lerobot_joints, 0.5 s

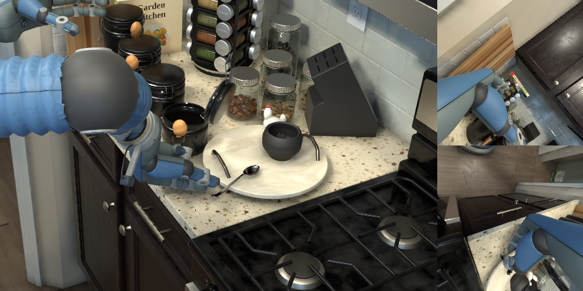R joints 102 33 50 107 38 37 155, 771 -183 961, 85 -26 -47, -11 76 -64, 6, tips 27 52 198, 29 98 200, 11 70 120, -18 65 106. L joints 118 46 14 126 -37 82 52, 702 307 1175, 73 -68 -1, -68 -73 -9, 154, tips 26 17 196, 37 -167 199, 7 -168 200, -22 -169 194. Torso joints 381. Camera 128 -1282 1891, 44 71 -55, 87 -50 5
{"right_j1.pos": 102.3, "right_j2.pos": 33.1, "right_j3.pos": 50.1, "right_j4.pos": 106.5, "right_j5.pos": 38.2, "right_j6.pos": 37.3, "right_j7.pos": 155.0, "right_grip.pos": 4, "right_thumb_x.pos": 26.6, "right_thumb_y.pos": 52.1, "right_thumb_z.pos": 197.7, "right_index_x.pos": 28.8, "right_index_y.pos": 98.4, "right_index_z.pos": 199.9, "right_middle_x.pos": 11.1, "right_middle_y.pos": 69.5, "right_middle_z.pos": 119.9, "right_ring_x.pos": -18.3, "right_ring_y.pos": 64.6, "right_ring_z.pos": 106.2, "left_j1.pos": 117.5, "left_j2.pos": 46.0, "left_j3.pos": 13.7, "left_j4.pos": 126.3, "left_j5.pos": -37.4, "left_j6.pos": 82.3, "left_j7.pos": 52.1, "left_grip.pos": 100, "left_thumb_x.pos": 26.5, "left_thumb_y.pos": 17.3, "left_thumb_z.pos": 196.4, "left_index_x.pos": 37.1, "left_index_y.pos": -167.0, "left_index_z.pos": 198.5, "left_middle_x.pos": 7.0, "left_middle_y.pos": -167.6, "left_middle_z.pos": 199.6, "left_ring_x.pos": -22.1, "left_ring_y.pos": -168.7, "left_ring_z.pos": 193.6, "t1.pos": 380.9}

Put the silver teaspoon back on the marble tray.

{"right_j1.pos": 119.3, "right_j2.pos": 33.6, "right_j3.pos": 41.6, "right_j4.pos": 116.5, "right_j5.pos": 62.7, "right_j6.pos": 32.2, "right_j7.pos": 139.6, "right_grip.pos": 4, "right_thumb_x.pos": 26.6, "right_thumb_y.pos": 51.9, "right_thumb_z.pos": 197.8, "right_index_x.pos": 28.5, "right_index_y.pos": 98.2, "right_index_z.pos": 199.8, "right_middle_x.pos": 11.1, "right_middle_y.pos": 69.6, "right_middle_z.pos": 120.1, "right_ring_x.pos": -18.2, "right_ring_y.pos": 64.1, "right_ring_z.pos": 106.3, "left_j1.pos": 117.6, "left_j2.pos": 46.0, "left_j3.pos": 13.7, "left_j4.pos": 126.3, "left_j5.pos": -37.3, "left_j6.pos": 82.3, "left_j7.pos": 52.1, "left_grip.pos": 100, "left_thumb_x.pos": 26.4, "left_thumb_y.pos": 17.3, "left_thumb_z.pos": 196.4, "left_index_x.pos": 37.1, "left_index_y.pos": -167.0, "left_index_z.pos": 198.5, "left_middle_x.pos": 7.0, "left_middle_y.pos": -167.6, "left_middle_z.pos": 199.6, "left_ring_x.pos": -22.1, "left_ring_y.pos": -168.7, "left_ring_z.pos": 193.6, "t1.pos": 380.6}
